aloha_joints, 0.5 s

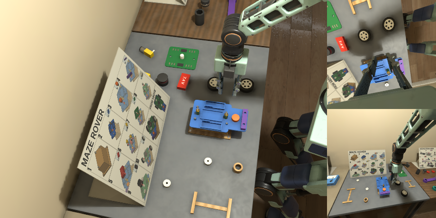R joints -12 10 -1 125 0 45 90, 388 71 121, 0 0 -100, -98 -19 0, 34. Torso joints 305. Base. Camera 218 757 1140, 28 -44 -85, -90 -42 -8
[-0.207, 0.179, -0.013, 2.190, 0.003, 0.777, 1.569, 0.25, 0.305, 0.000, 0.000, 0.000]

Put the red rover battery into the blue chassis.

[-0.136, 0.431, -0.049, 1.864, 0.030, 0.846, 1.500, 0.33, 0.305, 0.000, 0.000, 0.000]
